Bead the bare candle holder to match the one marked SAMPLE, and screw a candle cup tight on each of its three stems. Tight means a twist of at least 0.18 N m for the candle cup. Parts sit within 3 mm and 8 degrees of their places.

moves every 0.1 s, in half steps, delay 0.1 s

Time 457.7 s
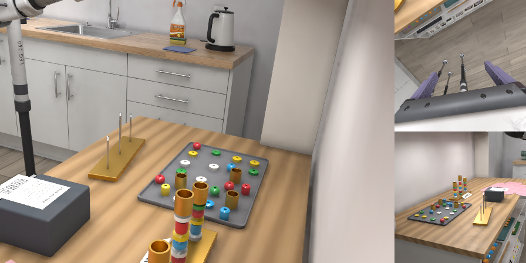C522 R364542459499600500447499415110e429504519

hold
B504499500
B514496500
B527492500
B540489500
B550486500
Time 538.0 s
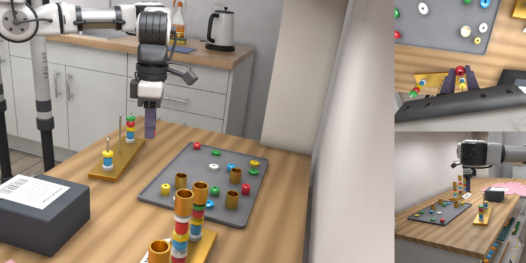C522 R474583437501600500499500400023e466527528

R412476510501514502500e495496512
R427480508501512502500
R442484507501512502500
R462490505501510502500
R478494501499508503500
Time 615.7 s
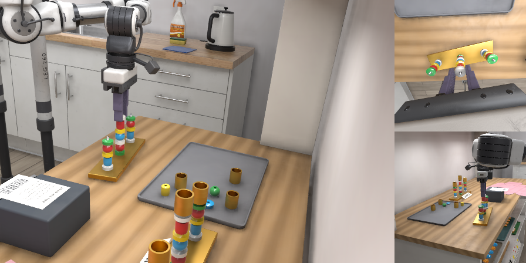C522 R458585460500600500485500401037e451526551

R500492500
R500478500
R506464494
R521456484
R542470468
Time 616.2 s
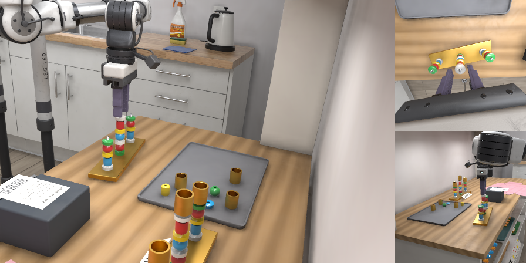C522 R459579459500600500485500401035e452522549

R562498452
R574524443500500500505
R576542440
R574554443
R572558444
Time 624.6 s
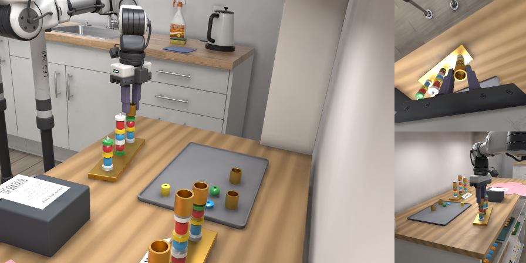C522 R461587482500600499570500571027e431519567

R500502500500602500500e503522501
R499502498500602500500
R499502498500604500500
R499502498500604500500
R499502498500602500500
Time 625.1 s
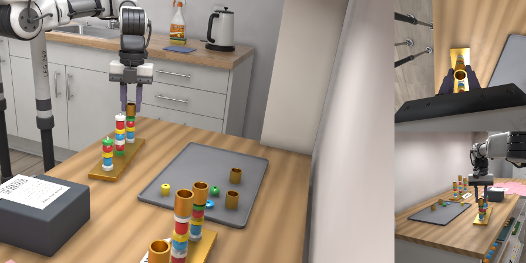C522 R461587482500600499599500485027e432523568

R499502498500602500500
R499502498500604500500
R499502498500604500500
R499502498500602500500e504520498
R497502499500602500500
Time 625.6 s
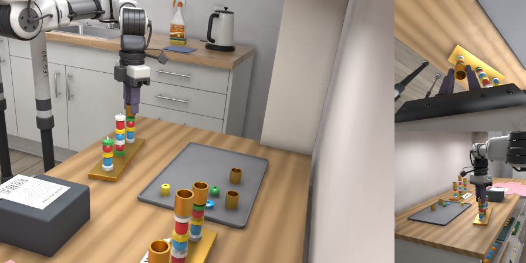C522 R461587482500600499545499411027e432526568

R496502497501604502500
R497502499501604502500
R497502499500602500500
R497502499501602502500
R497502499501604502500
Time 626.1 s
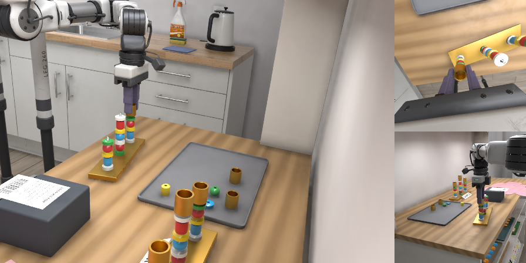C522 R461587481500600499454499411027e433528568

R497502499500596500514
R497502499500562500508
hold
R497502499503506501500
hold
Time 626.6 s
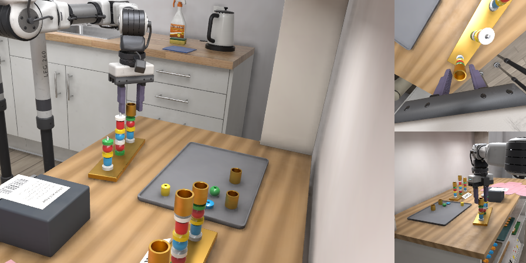C522 R461587481500600500419500442035e433529567

R501500502500502500500
R501500502500494500500
R500500500500454500500
R500500500499414498500e499500498
R500500500499394498500
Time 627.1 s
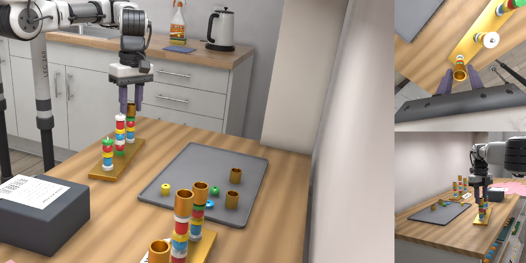C522 R461587481500600500441500419035e433529568

R500500500500390500500
R500500500500388500500
R500500500500388500500
R500500500499390498500
R500500500499390498500
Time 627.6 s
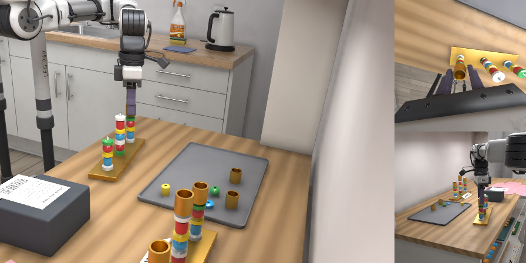C522 R461587481500600500540500408035e433526568

R500500500500388500500
R500500500500388500500
R500500500500390500500e497494504
R498500501499390498500
R500500500499388498500
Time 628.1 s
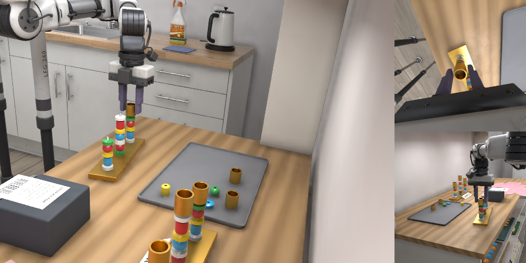C522 R461587481500600500599500487035e432523567

R500500500500388500500
R500500500500390500500
R500500500500390500500
R500500500499390498500
R500500500499390498500
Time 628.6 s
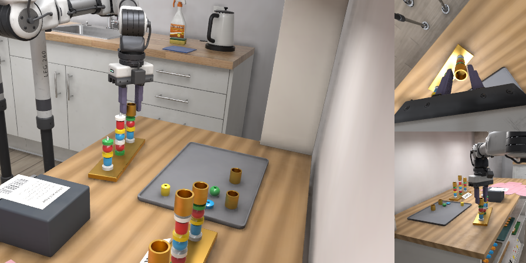C522 R461587481500600500561500579035e432518567

R500500500500388500500e501492497
R500500500500388500500
R500500500500390500500
R500500500500390500500
R500500500500388500500
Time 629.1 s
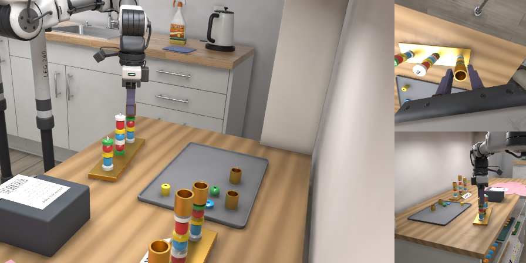C522 R461587481500600500463500593035e432514566

R500500500502388499500
R500500500501390497500
R500500500499398498482
R498500501500432500500e499494498
R501500502500472500500
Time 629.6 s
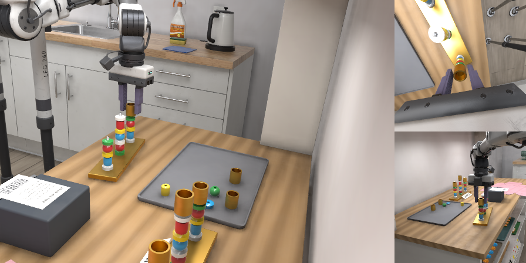C522 R461587481500600500404500529035e431509565

R500500500500494500500
hold
hold
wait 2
R498500501501546502500
R498500501501592502500
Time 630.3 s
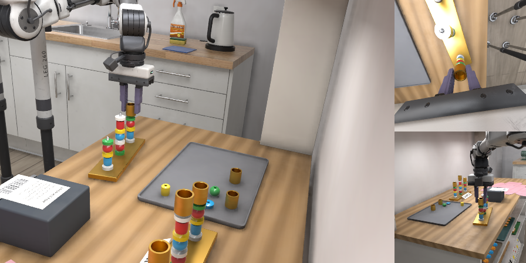C522 R461587481500600500407500538027e431510565

R498500501501610502500
R498500501501612502500
R498500501501612502500e504524503
R498500501501612502500
R500500500501610502500
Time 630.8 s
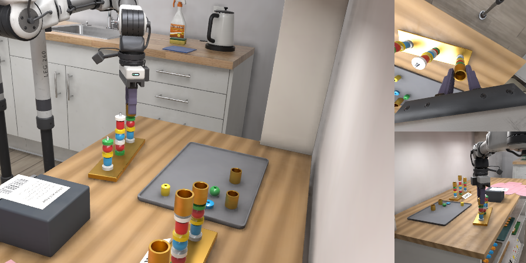C522 R461587481501600499485501599027e431516567

R500500500503610501500
R500500500503612501500
R500500500503612501500
R500500500503612501500e506518499
R499500498503610501500
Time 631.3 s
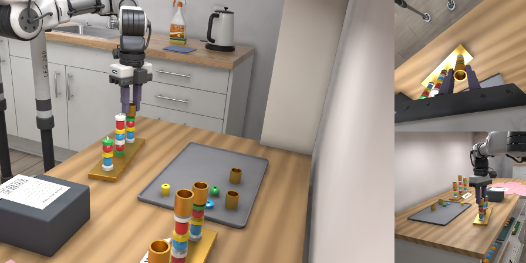C522 R461587482500600500578500563027e432520567

R499500498502610499500
R499500498500612500500
R499500498500612500500
R499500498500612500500
R499500498500610500500e501516502
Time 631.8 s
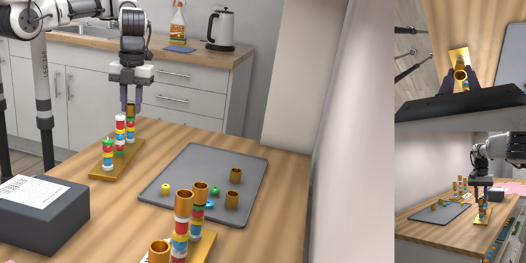C522 R461587482500600500594499465027e432523568

R497500499501610502500
R497500499501612502500
R497500499501612502500
R497500499501612502500
R497500499501610502500e504512498
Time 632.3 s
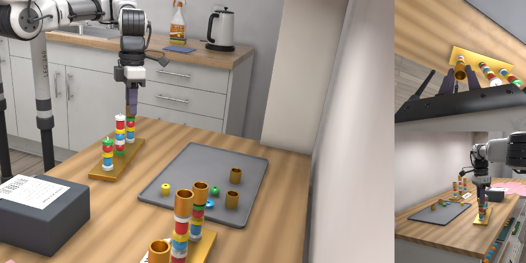C522 R461588481500600499518499402027e432527568

R497500499501610502500
R497500499503612501500
R497500499503612501500
R497500499503604501514
R497500499503566501508
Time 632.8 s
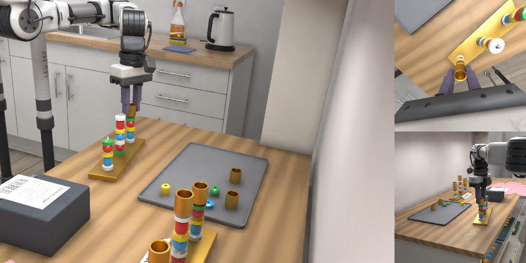C522 R461588481500600499426499433027e432529568

R498500501503526501500
hold
hold
R500500500500500500500
R500500500500494500500
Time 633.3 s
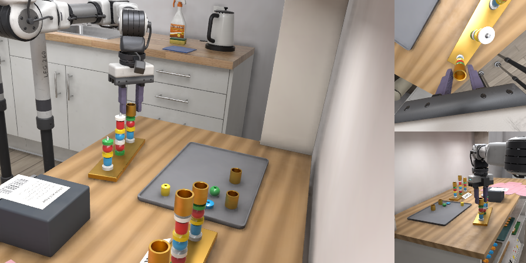C522 R461588481500600500418500442035e433529568

R500500500500456500500e500502500
R500500500500412500500
R500500500499392498500
R500500500500390500500
R500500500500390500500e500492500
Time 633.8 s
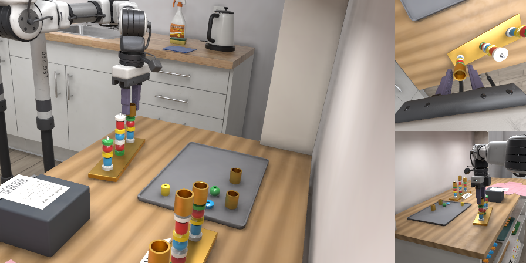C522 R461588481500600500479500402035e432527568

R500500500500388500500
R500500500499388498500
R500500500499390498500
R500498500500390500500
R500500500500390500500e500492500
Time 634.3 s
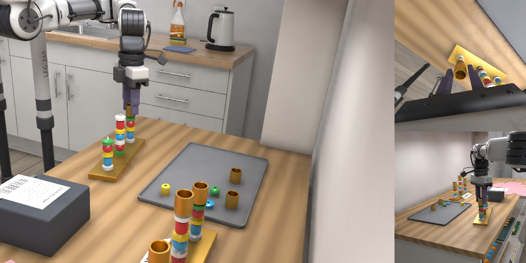C522 R461587481500600500573500432035e432524568

R500500500500388500500
R500500500500388500500
R500500500499390498500
R500500500499390498500
R500500500500388500500e500492500
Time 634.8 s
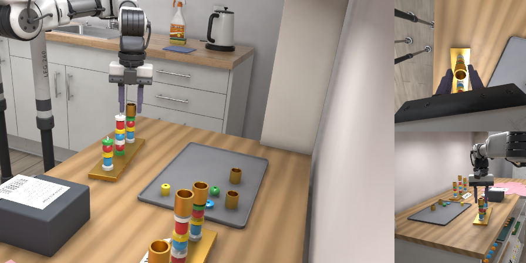C522 R461588481500600500596500528035e432521567

R500500500500388500500
R500500500500390500500
R500500500499390498500
R500500500499390498500
R500500500500390500500
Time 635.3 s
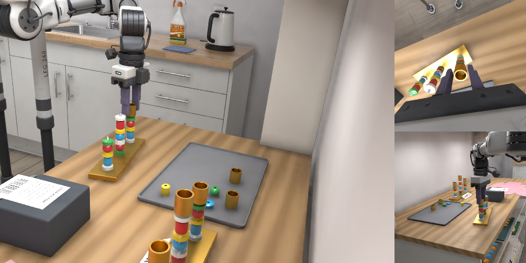C522 R461588481500600500525500597035e432517567

R500500500500388500500
R500500500500388500500e500486496
R500500500500390500500
R500500500500390500500
R500500500500390500500
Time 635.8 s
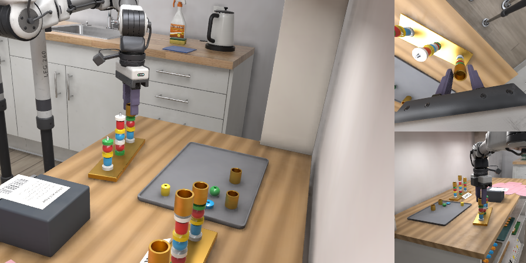C522 R461588481500600500429500570035e432513566

R500498500502396499482e499482498
R500500500500432500500
R500500500500472500500
hold
hold
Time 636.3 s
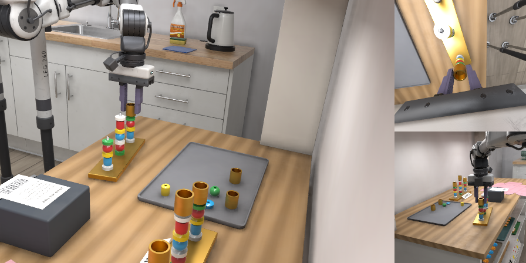C522 R461587481500600500403500526027e431510565

hold
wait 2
R500500500500546500500
R500500500500592500500
R500500500500610500500
R500500500500610500500
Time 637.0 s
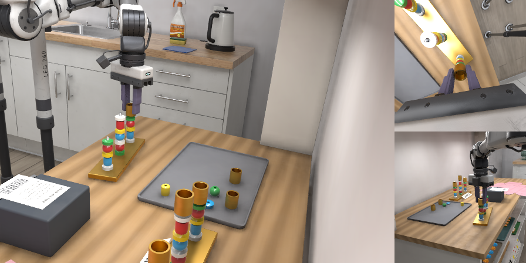C522 R461588481500600500430500572027e432512566

R500500500501610502500e503524505
R500500500501612502500
R500500500501612502500
R500500500501610502500
R500500500501610502500
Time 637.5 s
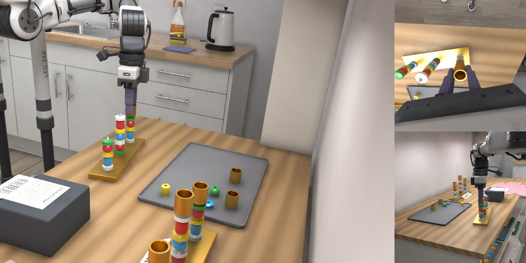C522 R461588481500600500526500596027e432518567

R499500498501612502500
R499500498501612502500
R499500498501610502500
R499500498501610502500e504518503
R499500498500612500500
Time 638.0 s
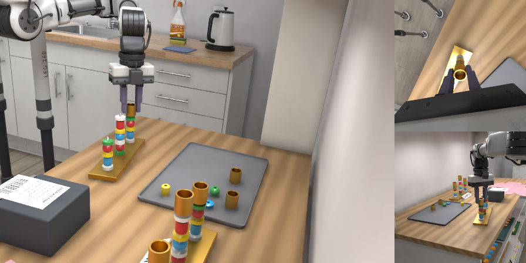C522 R461588482500600500596500527027e432522567

R499500498500612500500
R499500498501610502500
R499500498501610502500
R499500498501612502500
R499500498501612502500e502518504
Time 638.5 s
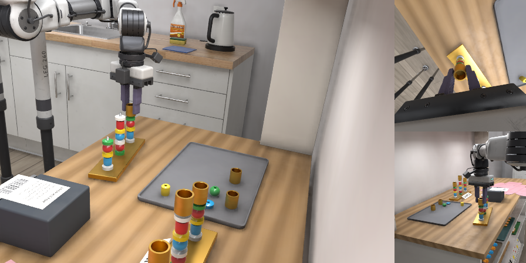C522 R461588482501600500572499431027e432525568

R499500498501612502500
R499500498501610502500
R497500499501610502500
R497500499501612502500
R497500499502612504500
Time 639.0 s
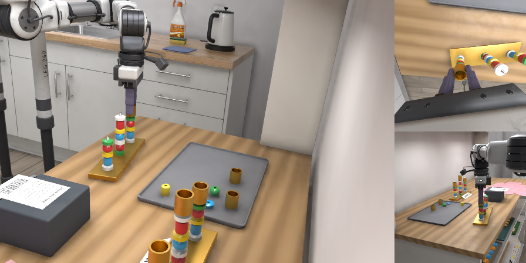C522 R461588481501600499477499403027e432528568

R499500498504610503500e508510498
R499500498503604501514
R499500498502568499508
R497500499500520500500
R499500498500460500500
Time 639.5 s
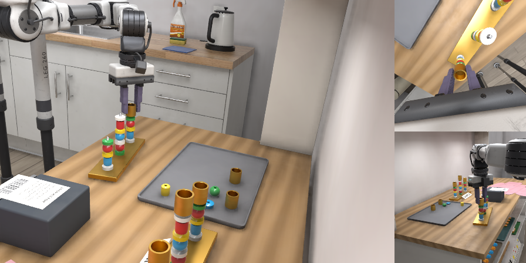C522 R461588481500600499420499440036e433530568

R500500500502414499500
R501500502502394499500
R500500500500390500500e500492500
R500500500500388500500
R500500500500388500500
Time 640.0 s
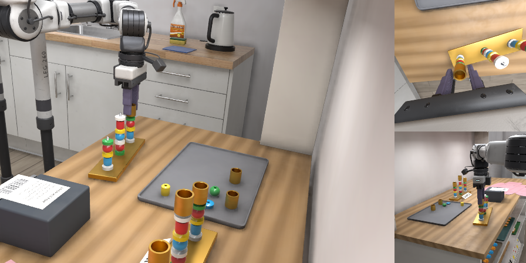C522 R461588481500600500499500400035e433527568

R500500500499388498500
R500500500499390498500e496494502
R500500500500390500500
R500500500500388500500
R500500500500388500500
